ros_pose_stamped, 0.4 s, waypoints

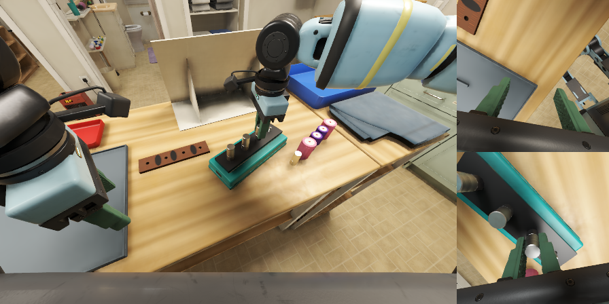R 530 -89 90, 0 0 -100, 99 16 0, 19. L 306 184 145, 0 0 -100, -75 -66 0, 66. Base. Head 0 51. Camera 216 0 382, 63 0 -77, 0 -100 0
right_pose: {position: {x: 0.5304, y: -0.0885, z: 0.0903}, orientation: {x: -0.647, y: -0.763, z: 0.000, w: 0.003}}
right_gripper: {position: 0.0190}
left_pose: {position: {x: 0.3061, y: 0.1839, z: 0.1454}, orientation: {x: 0.911, y: -0.412, z: 0.000, w: 0.000}}
left_gripper: {position: 0.0662}
base: {forward: 0.0000, left: 0.0000, turn_left: 0.000}
head: {pan: 0.000, tilt: 0.885}

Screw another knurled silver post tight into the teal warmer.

right_pose: {position: {x: 0.5304, y: -0.0885, z: 0.0902}, orientation: {x: -0.646, y: -0.763, z: 0.000, w: 0.003}}
right_gripper: {position: 0.0340}
left_pose: {position: {x: 0.3062, y: 0.1841, z: 0.1454}, orientation: {x: 0.911, y: -0.412, z: 0.000, w: 0.000}}
